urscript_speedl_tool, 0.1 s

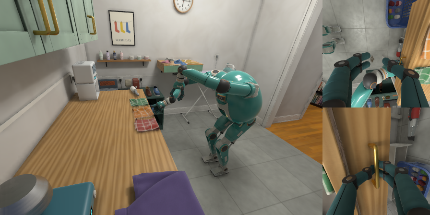R -85 639 1196, -86 46 -22, 44 89 12, 0, tips 0 -7 145, 12 5 146, -12 5 146. L 134 453 1086, -12 99 6, -98 -10 -19, 27, tips 0 23 145, 12 -21 147, -12 -21 147. Base. Camera 1433, 1 44 90, 100 -3 0

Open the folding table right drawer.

speedl(in_tool([0.000, 0.000, 0.000, 0.00, 0.00, 0.00]), a=5) # right
rq_move(255) # right
set_thumb([0.000, 0.030, -0.028]) # right
set_index([0.000, -0.017, -0.013]) # right
set_middle([0.000, -0.016, -0.014]) # right
speedl(in_tool([0.000, 0.000, 0.000, 0.00, 0.00, 0.00]), a=5) # left
rq_move(200) # left
set_thumb([0.000, 0.000, 0.000]) # left
set_index([0.000, 0.000, 0.000]) # left
set_middle([0.000, 0.000, 0.000]) # left
set_base([0.000, 0.000, 0.00])
